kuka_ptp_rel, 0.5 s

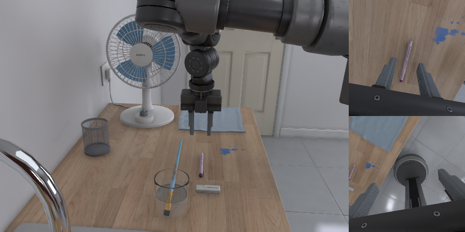R joints 144 1 -124 99 -49 49 -171, 469 -41 382, 0 0 -100, 0 -100 0, 110. L joints 102 50 -118 122 -66 -4 114, 441 317 99, 4 -6 -100, -71 -70 1, 38. Torso joints 847. Camera -188 933 507, 71 -59 -38, -63 -77 0

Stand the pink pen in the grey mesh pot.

R: PTP_REL {A1 0.09, A2 0.07, A3 -0.07, A4 -0.11, A5 -0.03, A6 0.17, A7 -0.17}
L: PTP_REL {A1 -6.31, A2 -6.80, A3 -1.71, A4 -7.06, A5 2.08, A6 -2.57, A7 0.69}
SET_torso({t1 -1.2})
